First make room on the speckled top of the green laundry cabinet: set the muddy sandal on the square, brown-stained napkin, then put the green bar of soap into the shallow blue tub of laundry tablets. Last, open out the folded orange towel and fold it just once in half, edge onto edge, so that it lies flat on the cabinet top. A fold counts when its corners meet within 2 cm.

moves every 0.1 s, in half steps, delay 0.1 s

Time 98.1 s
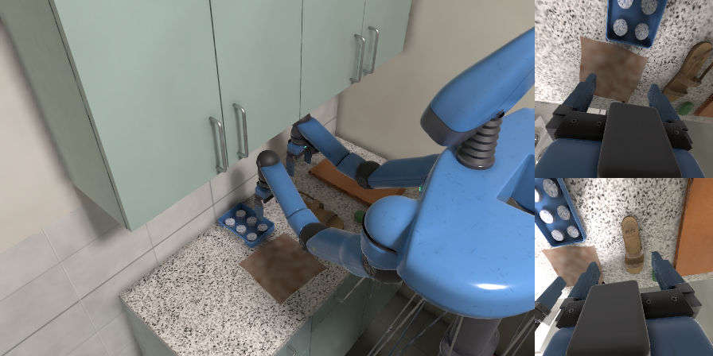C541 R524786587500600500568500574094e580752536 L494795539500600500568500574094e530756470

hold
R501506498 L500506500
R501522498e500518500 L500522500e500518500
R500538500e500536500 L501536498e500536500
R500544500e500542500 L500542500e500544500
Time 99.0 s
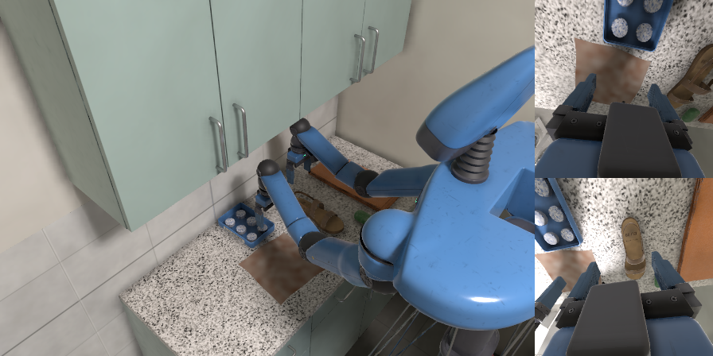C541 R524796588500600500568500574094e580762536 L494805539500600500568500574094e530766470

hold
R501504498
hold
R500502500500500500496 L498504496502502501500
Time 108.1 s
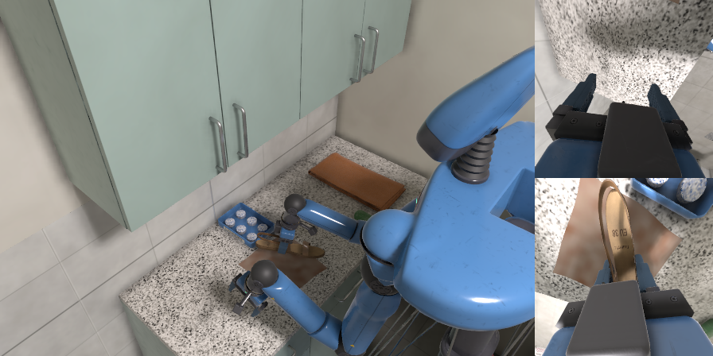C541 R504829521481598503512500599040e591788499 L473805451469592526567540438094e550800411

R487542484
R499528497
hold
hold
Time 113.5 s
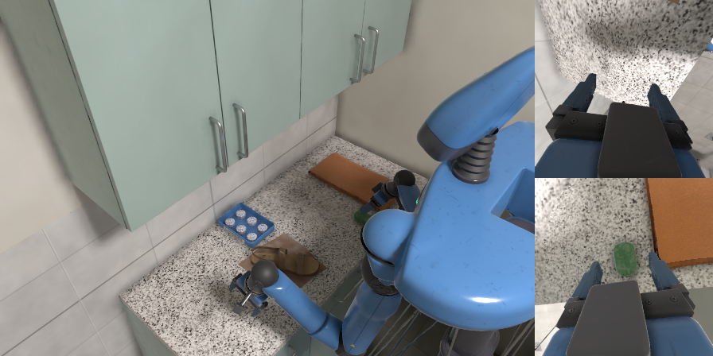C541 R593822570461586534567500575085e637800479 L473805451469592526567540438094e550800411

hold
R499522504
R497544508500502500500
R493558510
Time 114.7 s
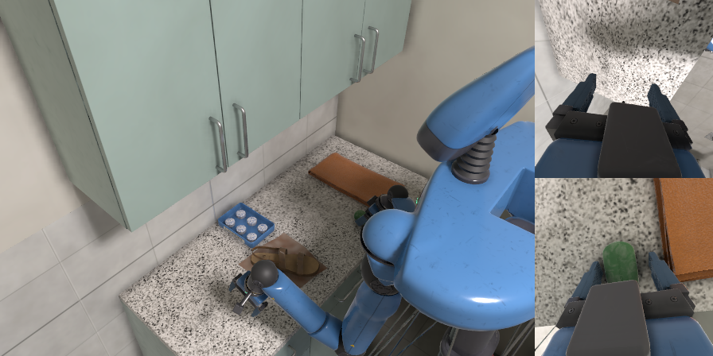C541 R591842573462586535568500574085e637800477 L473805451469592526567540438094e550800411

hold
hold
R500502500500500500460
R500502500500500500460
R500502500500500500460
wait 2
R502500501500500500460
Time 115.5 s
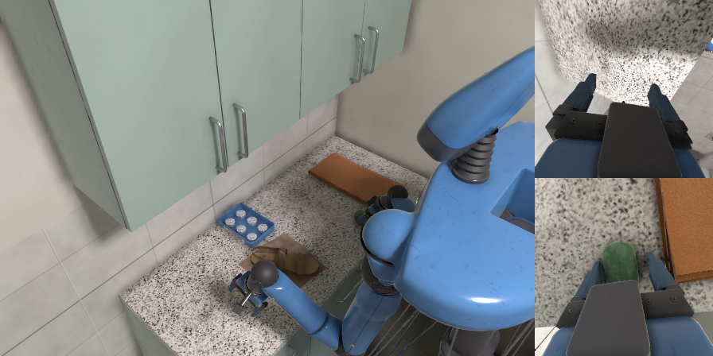C541 R591842573462586535568500574070e637800477 L473805451469592526567540438094e550800411

R502500501500500500460
R500500500500500500490
R501502498500500500490
R501500498500500500490
R500500500
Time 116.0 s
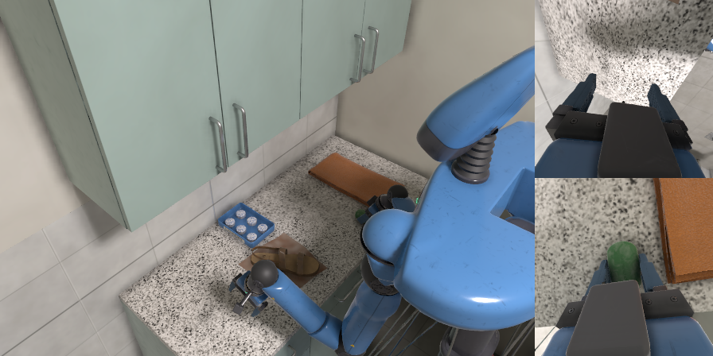C541 R591842574462586535567500574053e637800477 L473805451469592526567540438094e550800411

hold
hold
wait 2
R496476502
R491446506
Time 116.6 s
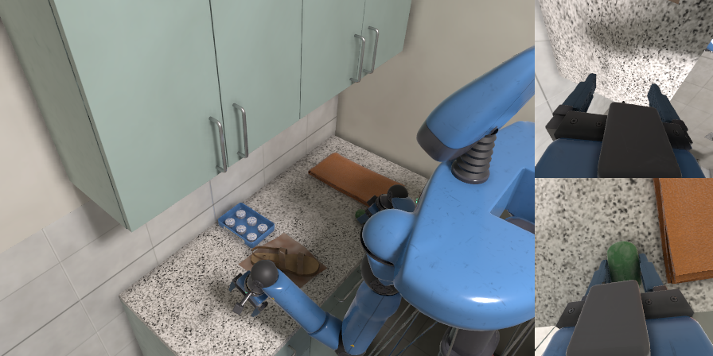C541 R591842574462586535568500574053e637800477 L473805451469592526567540438094e550800411

R480426508
R466416509
R445424504500498500500
R425442498500496500500
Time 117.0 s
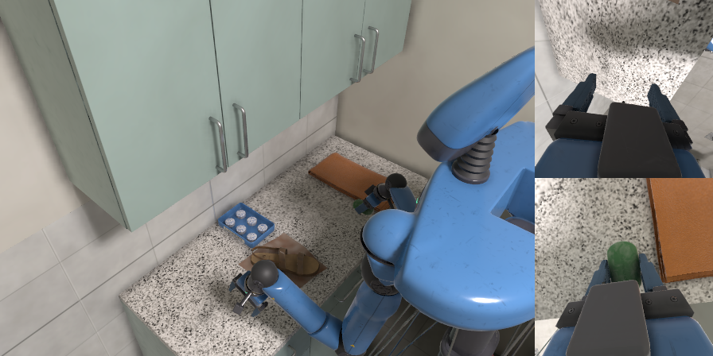C541 R587826575462586535568500574053e636800483 L473805451469592526567540438094e550800411

R408468490499496502500
R402486486499494502500
R400496485
R399498482500494500500
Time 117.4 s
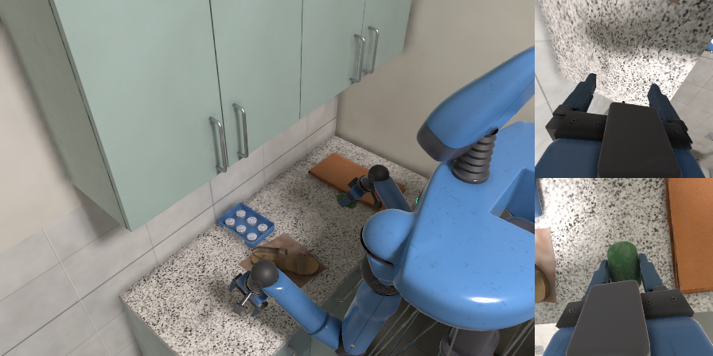C541 R567818574461586534565500576053e630800493 L473805451469592526567540438094e550800411

R399498482
R401498483501496503500
R399500482501494503500
R401500483500494500500
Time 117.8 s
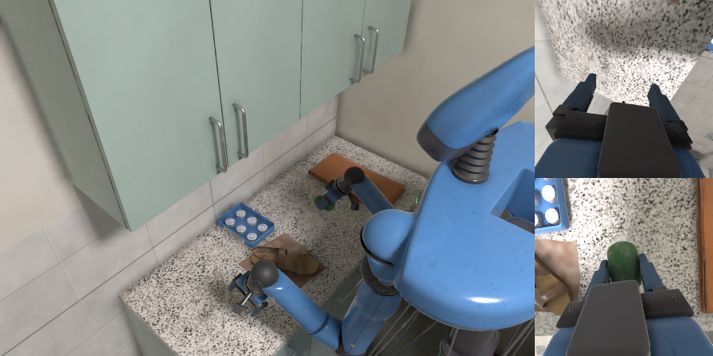C541 R545817570460586532563500578053e621798499 L473805451469592526567540438094e550800411

R400498485500494500500
R400498485
R399498482499496502500
R401498483499494502500
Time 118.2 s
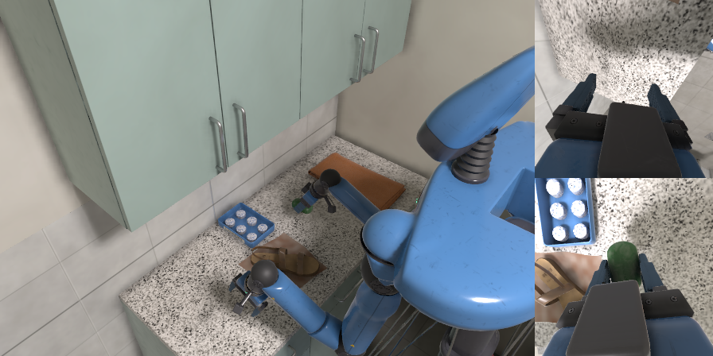C541 R522817566459586531560500580053e607794505 L473805451469592526567540438094e550800411

R401498483502494501500
R401500483502494501500
R401502483500494500500
R403510484
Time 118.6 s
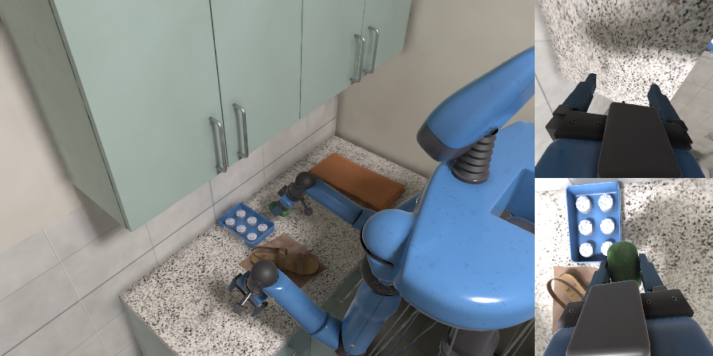C541 R499817562458586529557500582053e592787508 L473805451469592526567540438094e550800411

R410528488499496502500
R421546493
R441550495
R465540499
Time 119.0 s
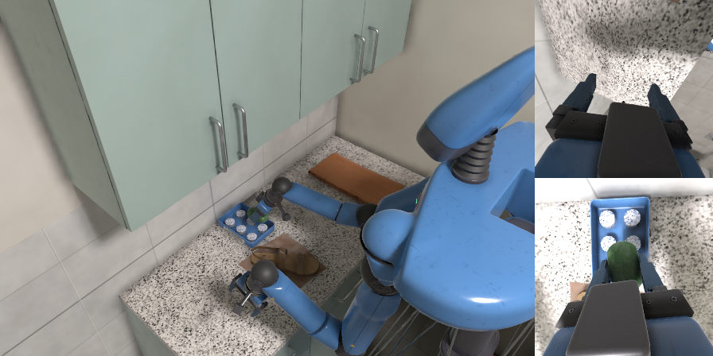C541 R479823559457586528554500584053e577775511 L473805451469592526567540438094e550800411

R486522500
R499508502
hold
hold
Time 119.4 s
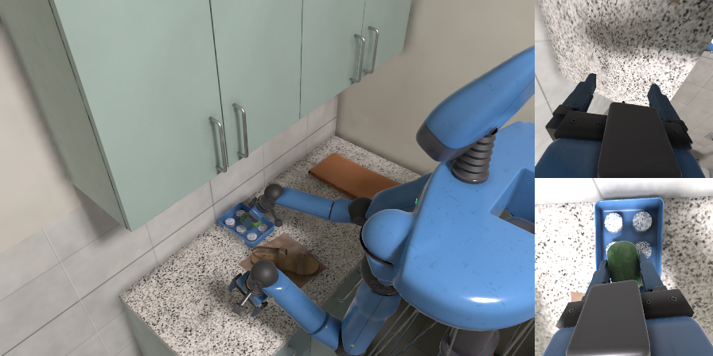C541 R474828559457586528554500584053e573771512 L473805451469592526567540438094e550800411

hold
hold
R500502500
R500502500
hold
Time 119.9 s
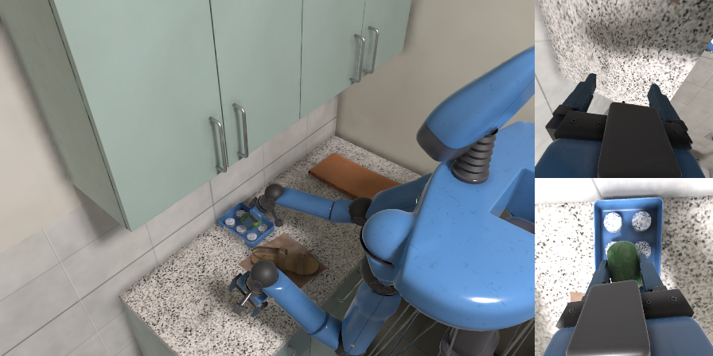C541 R474828559457586528554500584053e573771512 L473805451469592526567540438094e550800411

hold
R501520498
R501538498
R500538500
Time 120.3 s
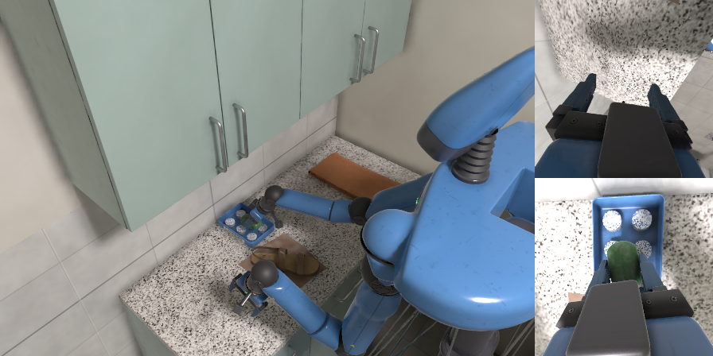C541 R474831559457586528554500584053e573771512 L473805451469592526567540438094e550800411

R500528500
R502516501
hold
hold
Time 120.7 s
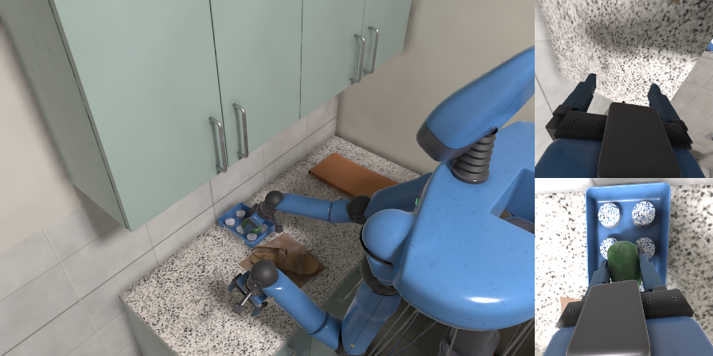C541 R474836559457586528554500584053e571769512 L473805451469592526567540438094e550800411

R501500498
hold
hold
R500500500500500500523
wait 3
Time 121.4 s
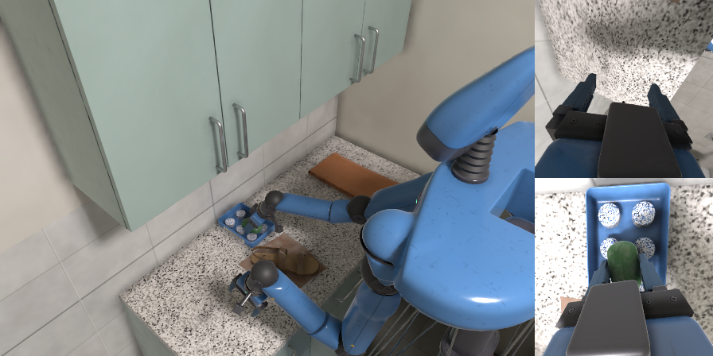C541 R474836559457586528554500584059e571769512 L473805451469592526567540438094e550800411

hold
hold
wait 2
R506476494
R514446493
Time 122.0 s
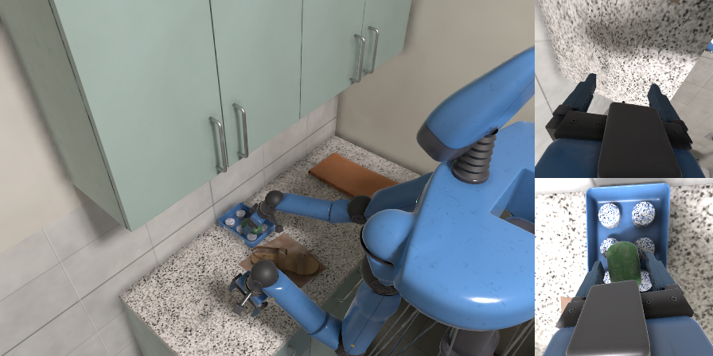C541 R474836559457586528554500584076e572769512 L473805451469592526567540438094e550800411

R524422492
R537414495501498498500
R554436512502486494500
R571468530500474488500
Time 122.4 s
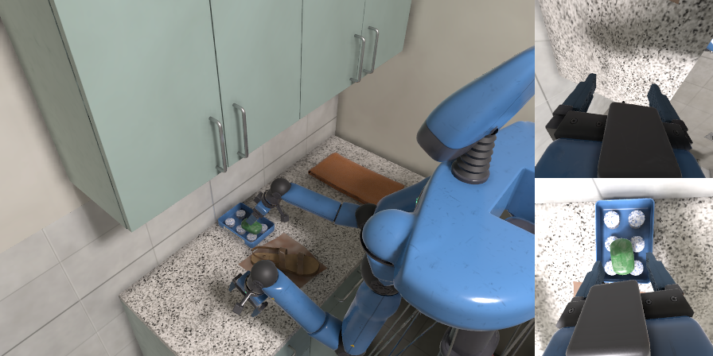C541 R481818558457586527552499585076e578776510 L473805451469592526567540438094e550800411

R583492545500468486500
R587504553503466485500
R589506554503466485500
R591506550501466484500
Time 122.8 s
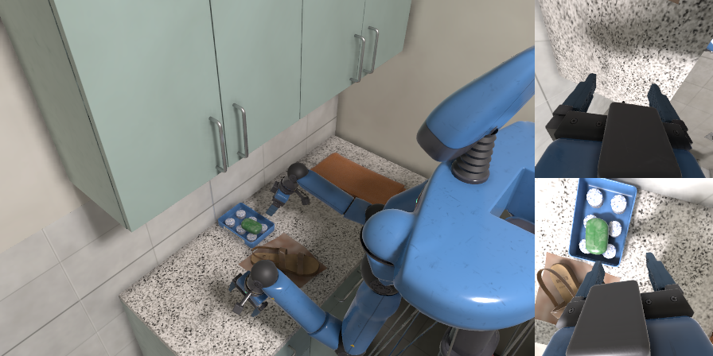C541 R499816568460590518530494595076e587782514 L473805451469592526567540438094e550800411

R591506550501466484500
R591506550503466485500
R590504552503466485500
R591506555501466484500
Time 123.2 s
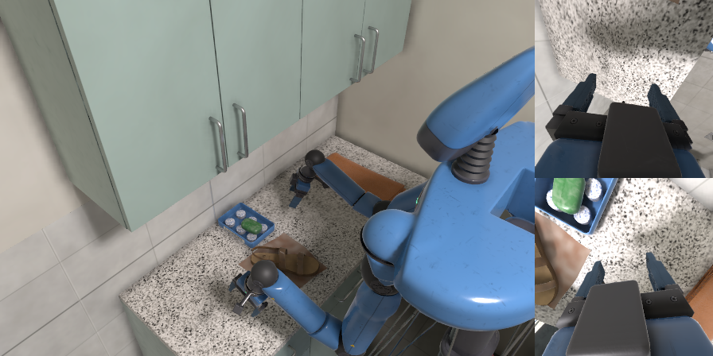C541 R520817579467594510503490599076e595784520 L473805451469592526567540438094e550800411

R589506554500466486500
R590506552503468485500
R591504550503468485500
R591504550503466485500
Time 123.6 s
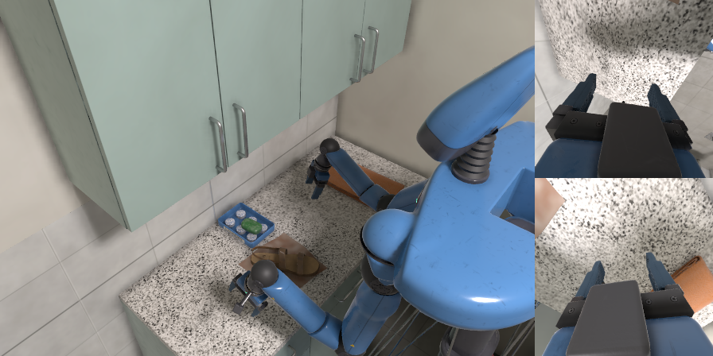C541 R540818591476597504476490597076e601783527 L473805451469592526567540438094e550800411

R592504553503466485500
R591504555503466485500
R589504554503466485500
R590506552501468484500
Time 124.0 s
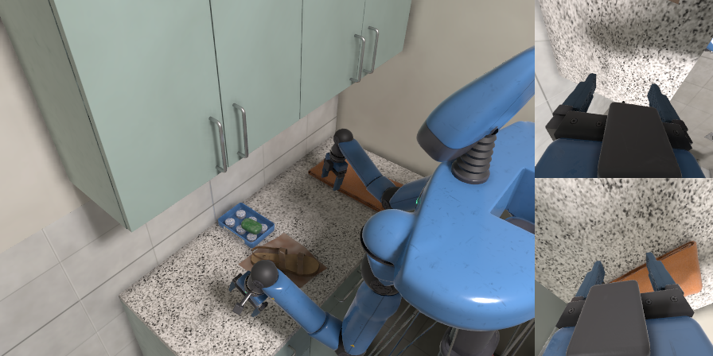C541 R560819603486599500450493586076e606781534 L473805451469592526567540438094e550800411

R590506552503468485500
R589510551503468485500
R576532548503474488500
R557556540503482492500
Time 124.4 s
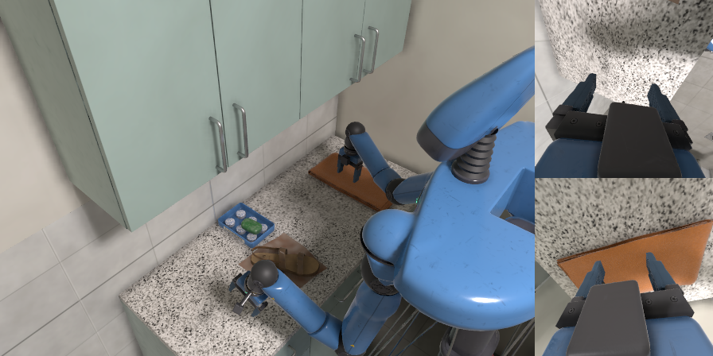C541 R580821615497600500430498572076e611777541 L473805451469592526567540438094e550800411

R535560528501490496500
R516548515
R504530505
R502514501
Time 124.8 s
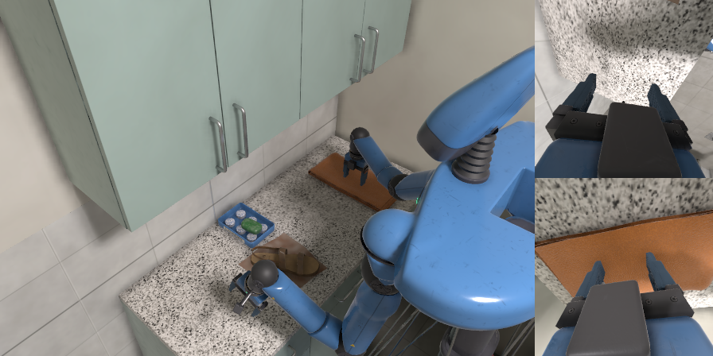C541 R587832620500600499426501567076e614775545 L473805451469592526567540438094e550800411

hold
hold
hold
hold
R498512499500500500470
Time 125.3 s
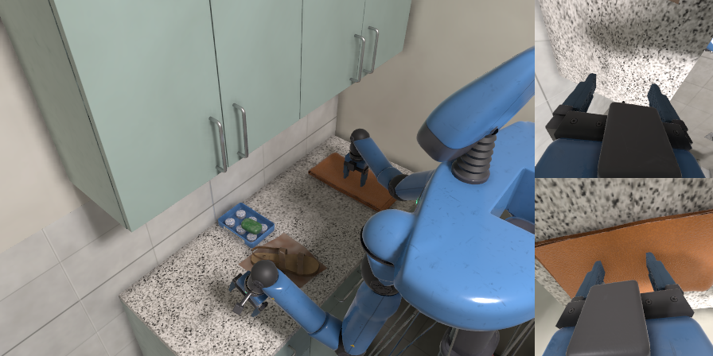C541 R587833620500600500426500567076e614775545 L473805451469592526567540438094e550800411

R498522499
R501526498
R500524500
R501526498
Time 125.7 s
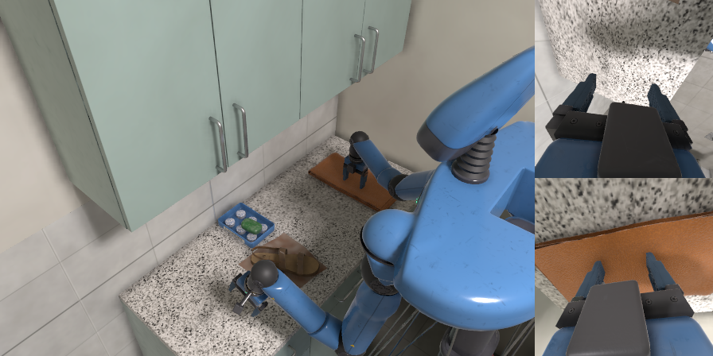C541 R587837620500600500426500567075e614775545 L473805451469592526567540438094e550800411

R500524500
R500520500
R500516500
hold
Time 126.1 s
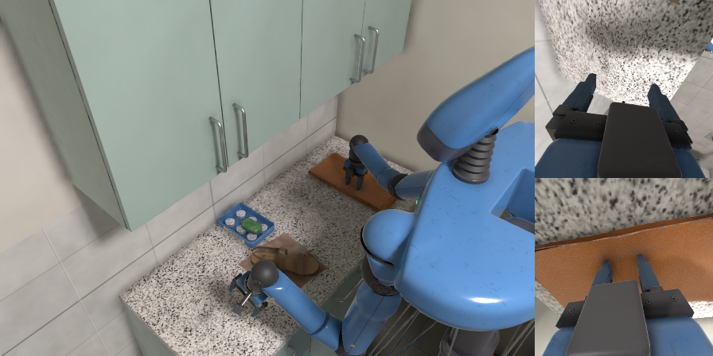C541 R587841620500600500426500567046e614775545 L473805451469592526567540438094e550800411

R500514500
hold
hold
R485512483
R468512462500502500500
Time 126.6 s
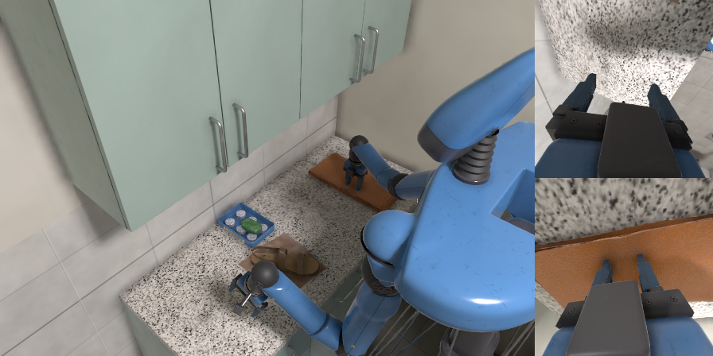C541 R587841620500600500426500567046e613775545 L473805450469592526567540438094e550800411

R449514443
R438512430
R434512426
R435512424
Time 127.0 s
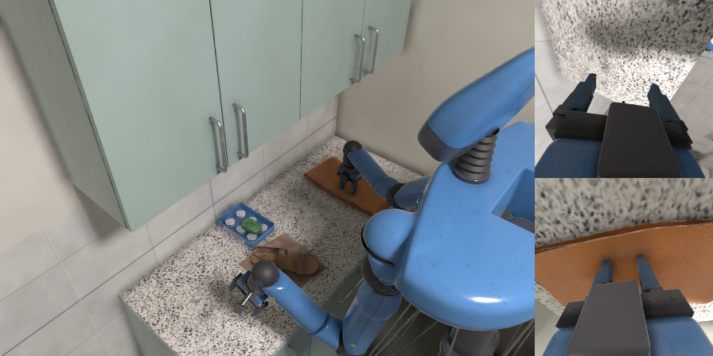C541 R577841610500600501426499568046e611781537 L473805451469592526567540438094e550800411

R434512426
R436512427
R436512427
R434512426
